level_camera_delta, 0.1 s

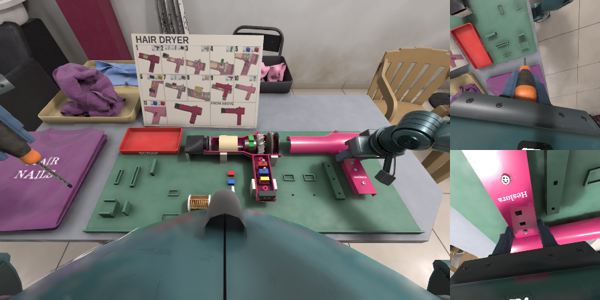R 374 460 337, 0 93 37, -100 0 1, 48. L -332 223 190, 0 100 1, -50 1 -86, 29. Base. Head 0 52. Camera 507, 0 78 62, 100 0 0

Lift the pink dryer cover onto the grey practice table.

R499500499500500500490 L500500500500500500471
